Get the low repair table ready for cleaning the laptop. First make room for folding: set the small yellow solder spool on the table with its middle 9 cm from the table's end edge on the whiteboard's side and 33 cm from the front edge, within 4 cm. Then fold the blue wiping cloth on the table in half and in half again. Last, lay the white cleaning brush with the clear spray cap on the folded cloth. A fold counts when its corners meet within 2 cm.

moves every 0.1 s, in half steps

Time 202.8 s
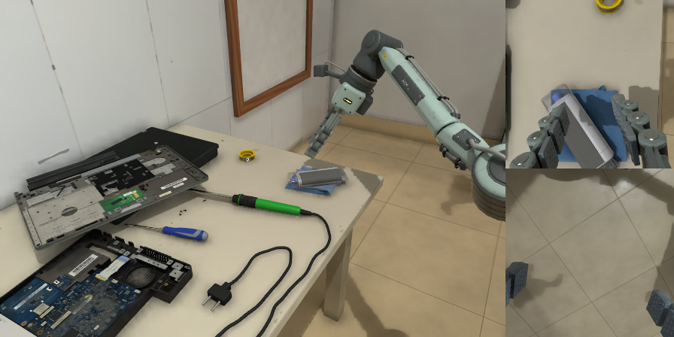C530 R672567458500600500401500483116e755518441 L530593437457590512533503595041e581566353

L461528533488526464500
L469524526490522471500
L474520523490518477500
L483512515496512486500
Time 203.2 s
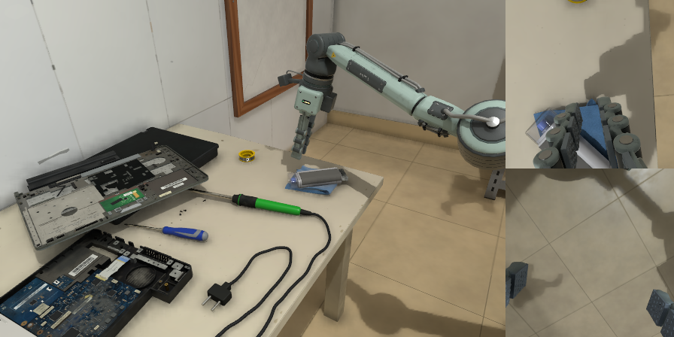C530 R672567458500600500401500483116e754518441 L523598443484598509549500587019e584557373

hold
hold
hold
L496516499495498496500
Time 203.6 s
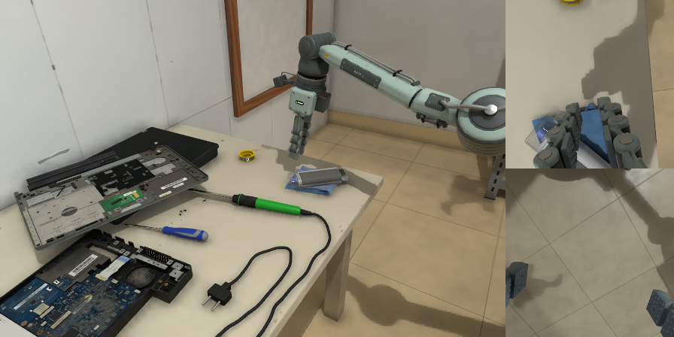C530 R672567458500600500401500483116e754518441 L522598444485598510551499586019e585555374

L496530499492496491500
L498532499492496491500
L497528497494496495500
L498524499497496495500
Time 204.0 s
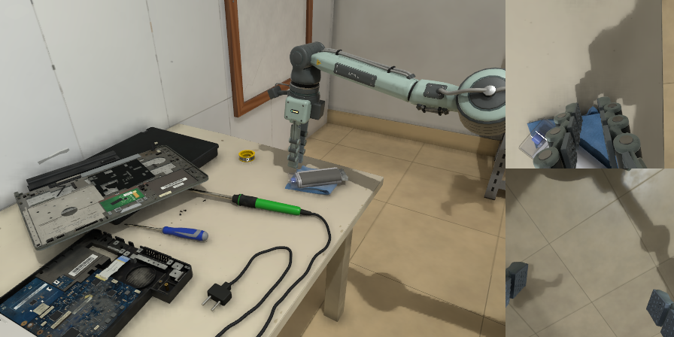C530 R672567458500600500401500483116e754518441 L521605443492600504548501588019e588550382

L500520500
L500516500
L497516500499500502497
L500510500
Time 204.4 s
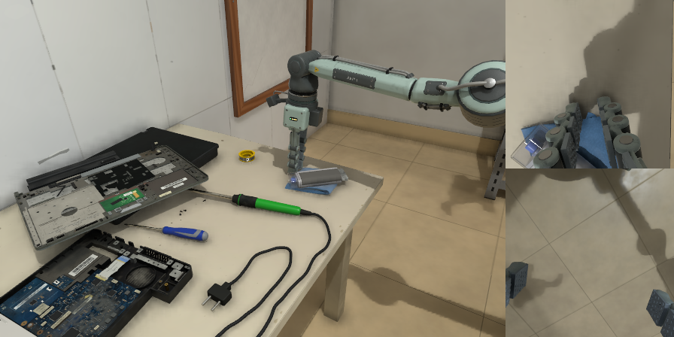C530 R672567458500600500401500483116e754518441 L521609443493600503547501588019e589548385

hold
hold
L500502500500500500490
L500502500500500500492
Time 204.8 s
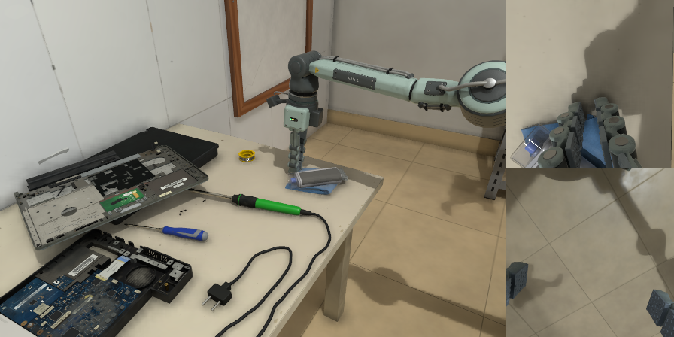C530 R672567458500600500401500483116e754518441 L521609443493600503547501588009e589549385

L500502500500500500495
hold
hold
hold
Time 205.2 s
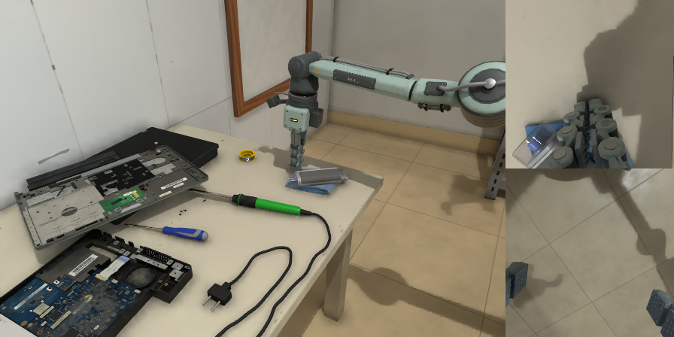C530 R672567458500600500401500483116e754518441 L521609443493600503547501588002e589549385

hold
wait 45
L499496504503496503500
L502492507505492504500
L505494509505494504500
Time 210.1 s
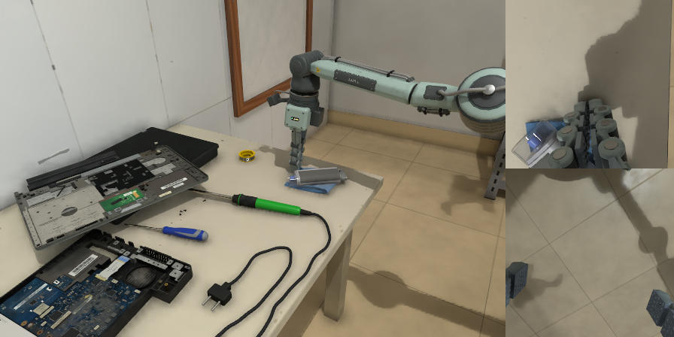C530 R672567458500600500401500483116e754518441 L521608444491600504545500589002e588551383

L504496511503496503500
L502498507
hold
hold
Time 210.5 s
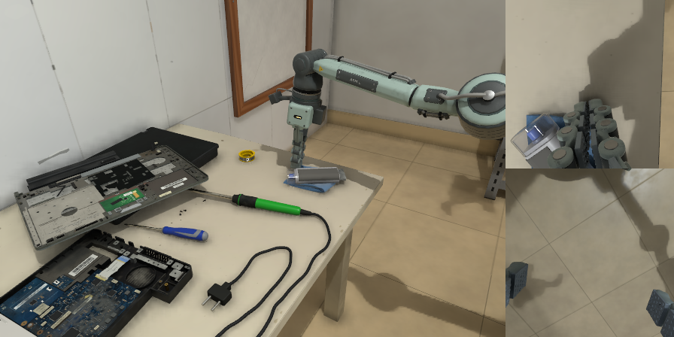C530 R672567458500600500401500483116e754518441 L522608445490599505543500590002e588552382

L502502501
L503504503500500500512
hold
hold
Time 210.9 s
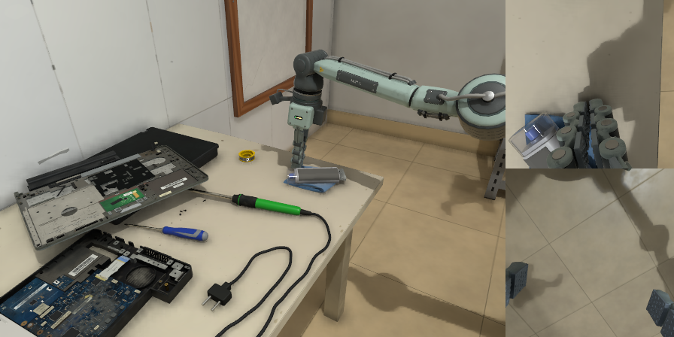C530 R672567458500600500401500483116e754518441 L522608446490599505543500590005e588553382

hold
L500498500
L497492500
L493486502
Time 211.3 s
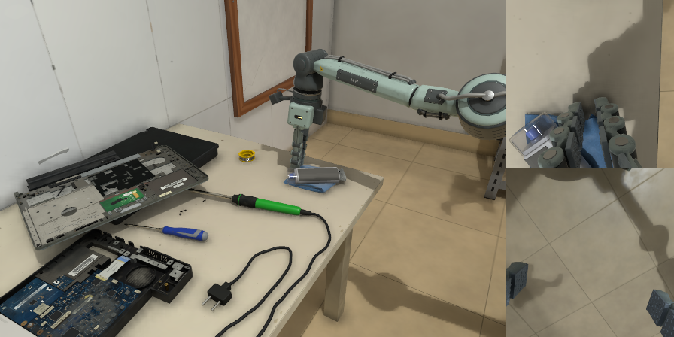C530 R672567458500600500401500483116e754518441 L522608446490599505543500590014e588552383

L492480504502498501500
L493474502500496503540
L496466499499494502540
L498460496500492503540
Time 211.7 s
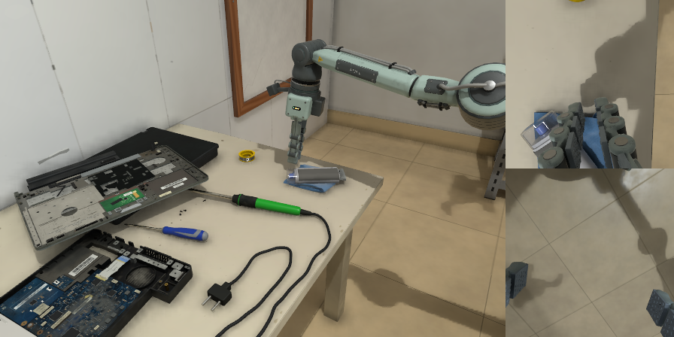C530 R672567458500600500401500483116e754518441 L521602446489599505541500591014e588549384

L498454493500490503540
L498456493500490503540
L501470498502494501540
L500492497500498500536
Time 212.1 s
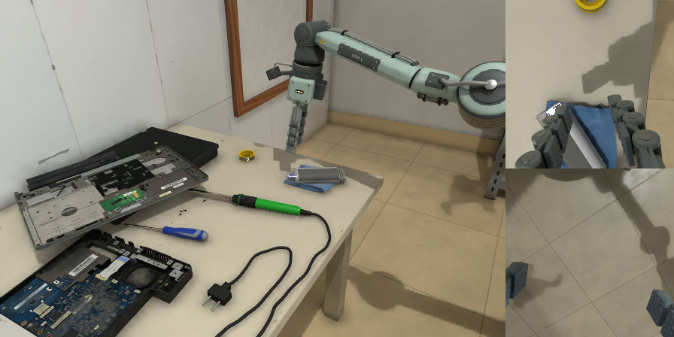C530 R672567458500600500401500483116e754518441 L521593445486599505535500594048e587548382

hold
hold
hold
hold
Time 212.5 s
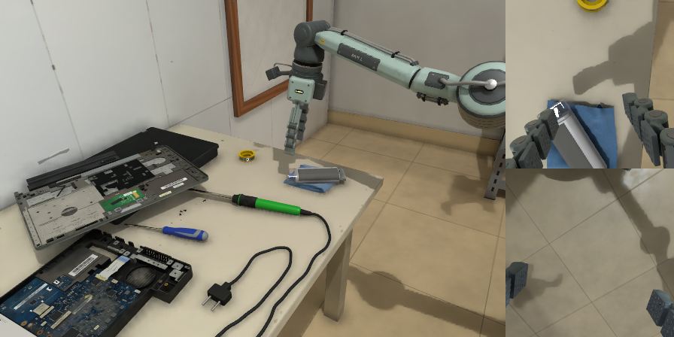C530 R672567458500600500401500483116e754518441 L520593445486599505535500594070e587548382

L502502501503470497460
L503504503507438495460
L502506504509428495460
L500506503509428495500
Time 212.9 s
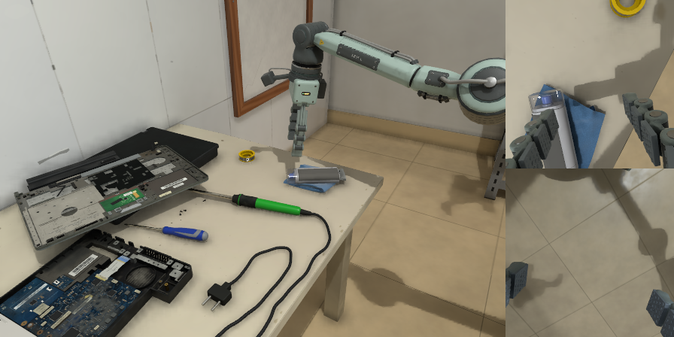C530 R672567458500600500401500483116e754518441 L521594445488599504492495600070e588547383

L502504501508428493500
L502504501508428493500
L502504501508428493500
L502504504509428495500
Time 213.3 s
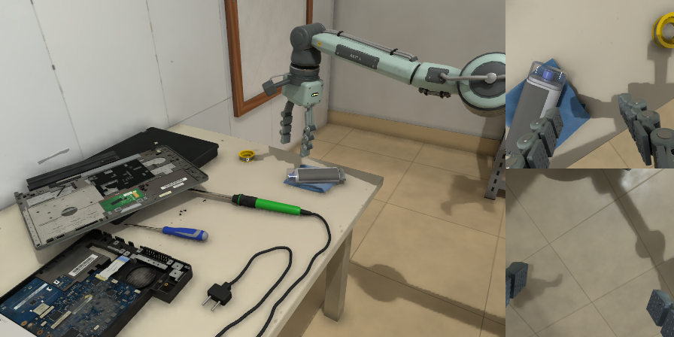C530 R672567458500600500401500483116e754518441 L521595446490599505446491584061e589545386

L502506504509428495460
L502510501507428495469
L502510501505428494500
L502512501507428495500
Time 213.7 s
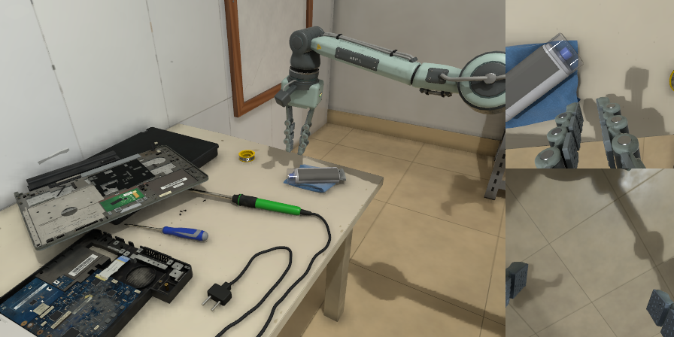C530 R672567458500600500401500483116e754518441 L521597446492600505407491536017e590545387

L502516501507426495500
L500520500504426495500
L500516503504426495500
L502516504504426495500
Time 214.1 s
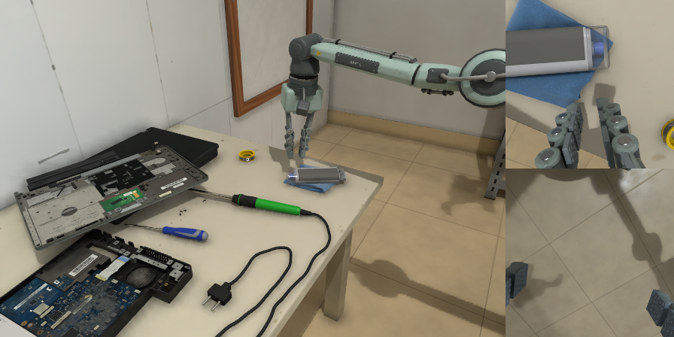C530 R672567458500600500401500483116e754518441 L521601447493600505402494480017e591544389

L502518501504426495500
L502516501504428495500e508470512
L503516500504432495500e505478509
L504512501504436495500e502496501
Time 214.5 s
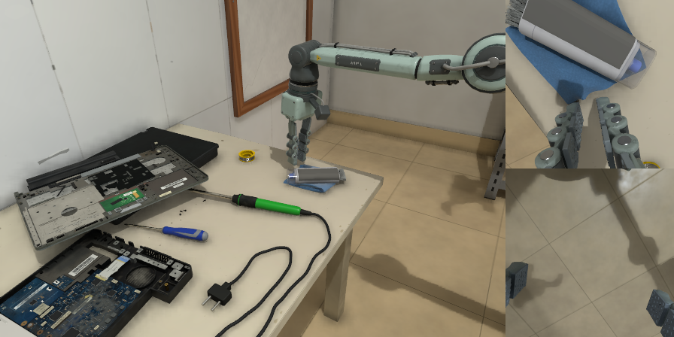C530 R672567458500600500401500483116e754518441 L522605447494600504426498433017e592539391

L501512498503456497500e502494501
L500504500500482500500
L500500500500496500500
hold
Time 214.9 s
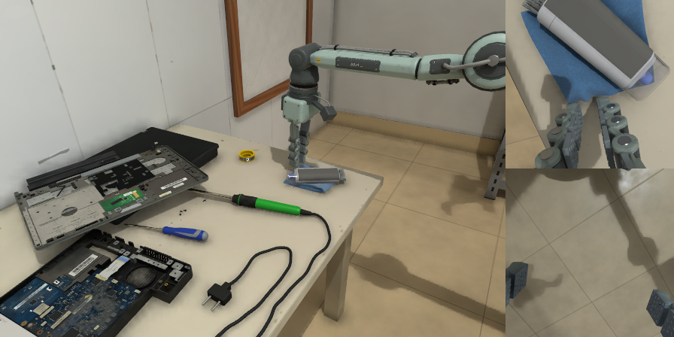C530 R672567458500600500401500483116e754518441 L522606447494600504436499423017e592538392

L500500500
hold
L500500503500500500508
L500500510503498503500e504486508
L501500518506496502500e503496505
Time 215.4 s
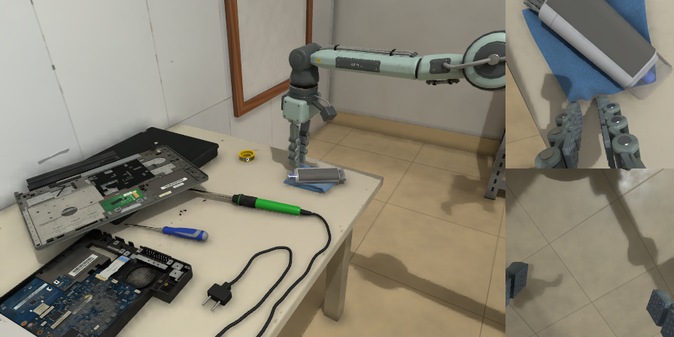C530 R672567458500600500401500483116e754518441 L522606448494600505437500422018e593537392

L501498518506496502500e497552487
L507502513505498504500e494594472
L508500506505498504500e497576475
L506498505505498504500
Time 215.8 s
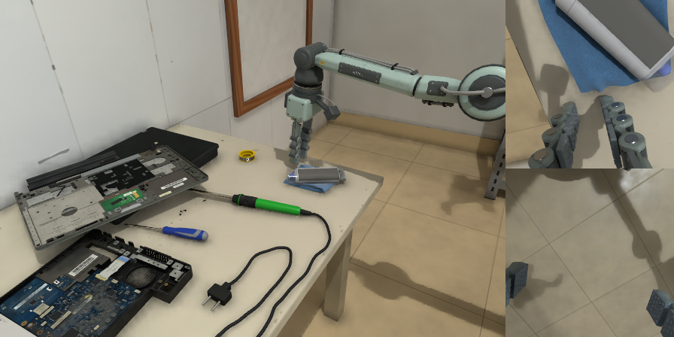C530 R672567458500600500401500483116e754518441 L524605451491599509438501421025e592551389

L503506505
L503508505503498500500
L502508501
L501510498500500500500
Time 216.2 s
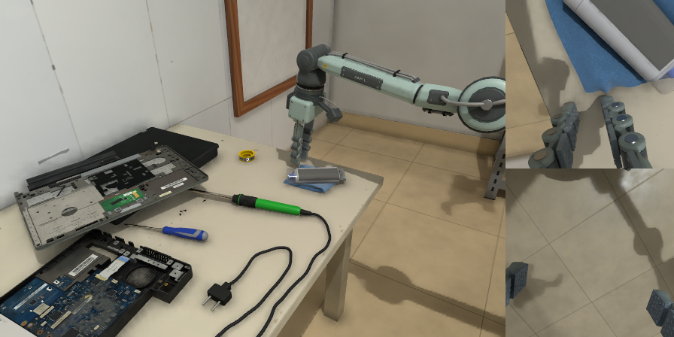C530 R672567458500600500401500483116e754518441 L524607452490599511440502420025e592554387

hold
hold
hold
L503500497
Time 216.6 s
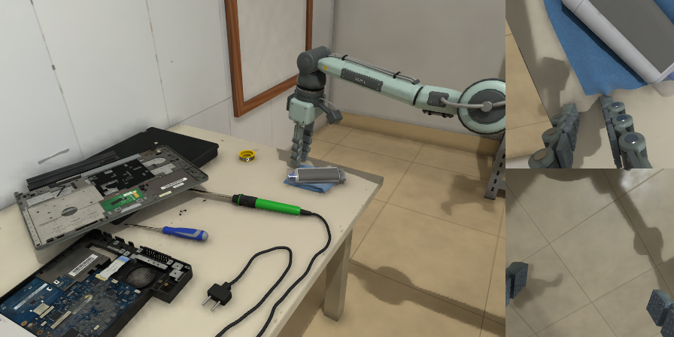C530 R672567458500600500401500483116e754518441 L525607452490599510439502421025e592555387

L505500494
L506500492
L507500495
L505504497
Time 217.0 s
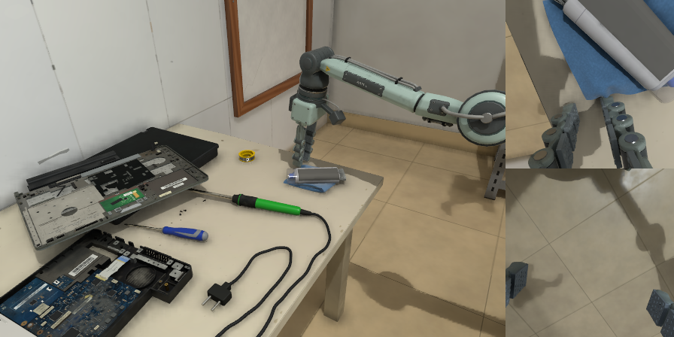C530 R672567458500600500401500483116e754518441 L526607451490599511439502421025e592559385

L501508498
hold
hold
hold
L500502500
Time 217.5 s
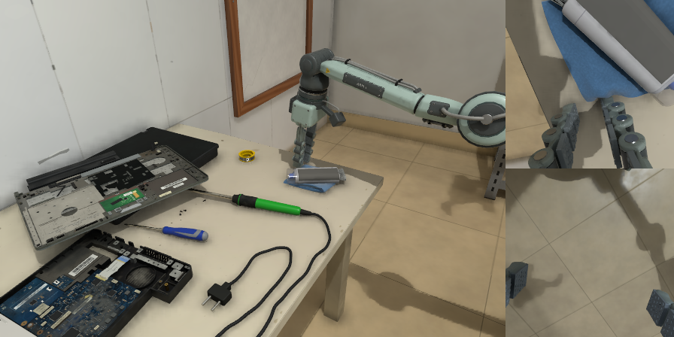C530 R672567458500600500401500483116e754518441 L526608450490599510439502421025e592559385

L500506500
L500506500
L500506500
L500508500
L500510500
L502512501
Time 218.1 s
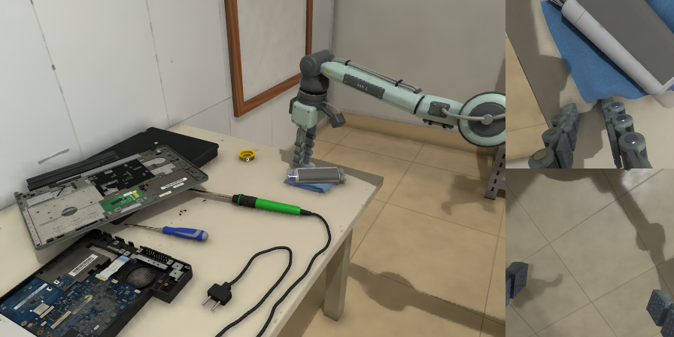C530 R672567458500600500401500483116e754518441 L526609450490599510439502420025e592559385

L503510505
L505510509
L507510511
L508510512
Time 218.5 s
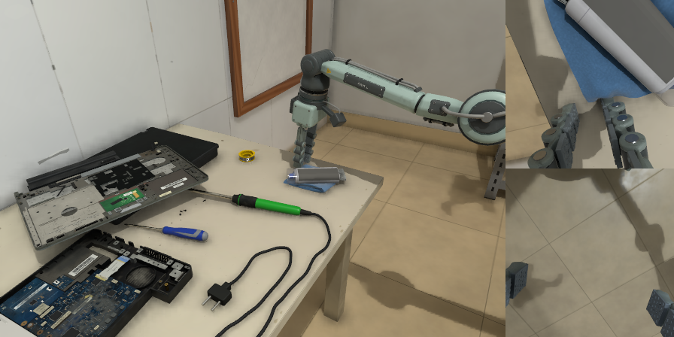C530 R672567458500600500401500483116e754518441 L526609451489599510439501420026e593559386

L508510512
L507510513
L507510513
hold
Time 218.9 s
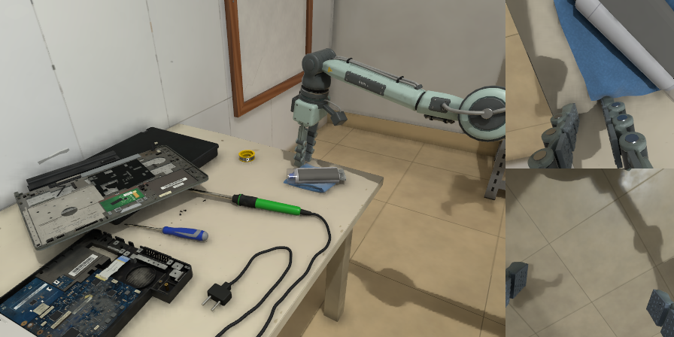C530 R672567458500600500401500483116e754518441 L527609453489599509439501420026e593558387

L505510507
hold
hold
L505510507
L507510508
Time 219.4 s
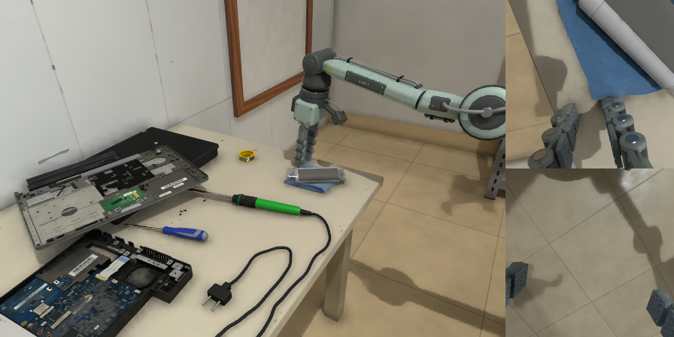C530 R672567458500600500401500483116e754518441 L527609453489599509440501420026e593557388

L508510509
L508510509
L510508510
L508508509
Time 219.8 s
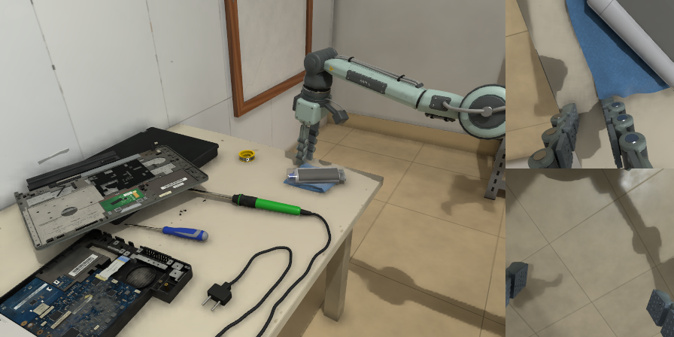C530 R672567458500600500401500483116e754518441 L528609455489599510439501420026e594557388

L507508508
hold
hold
hold
L500500503
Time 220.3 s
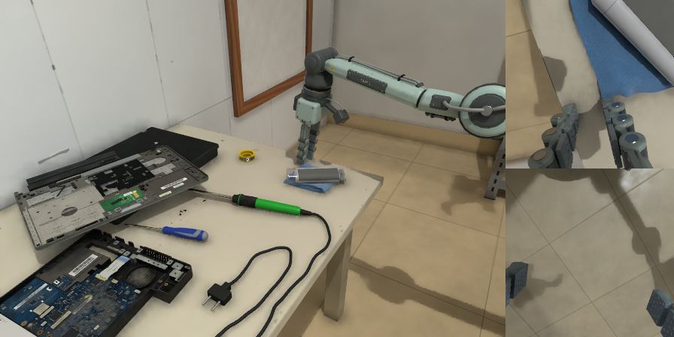C530 R672567458500600500401500483116e754518441 L529609455489599510439501420026e594557389

L499500504
L496494505
L494488501
L491482495
